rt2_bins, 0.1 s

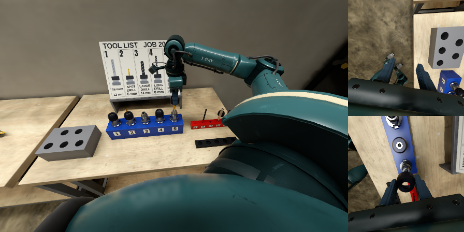R 412 -326 1017, 0 0 -100, 83 -56 0, 41. L 493 266 1052, 0 0 -100, 64 -77 0, 50. Base. Head -40 46. Camera 91 -52 1340, 53 -45 -72, -64 -76 0

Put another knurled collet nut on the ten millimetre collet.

0 128 128 127 128 128 128 184 128 128 128 128 128 128 139 128 128 128 128 128
